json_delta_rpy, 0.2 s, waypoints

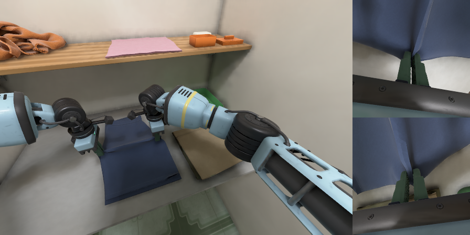R 563 65 876, -1 3 -100, 96 28 0, 10. L 498 288 875, 0 -4 -100, -96 -28 1, 5. Base. Head -3 42. Camera 196 -4 1321, 74 -4 -67, -5 -100 0

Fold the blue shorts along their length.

{"right": {"position": {"x": -0.1, "y": 0.2, "z": 7.2}, "rotation": {"roll": 0.5, "pitch": 0.0, "yaw": 0.1}, "grip": 0.06}, "left": {"position": {"x": -1.0, "y": 0.0, "z": 7.0}, "rotation": {"roll": -0.2, "pitch": 0.1, "yaw": -0.3}, "grip": 0.00}, "base": {"forward": -0.1, "left": -0.1, "turn_left": 0.0}, "head": {"pan": -0.1, "tilt": 0.0}}
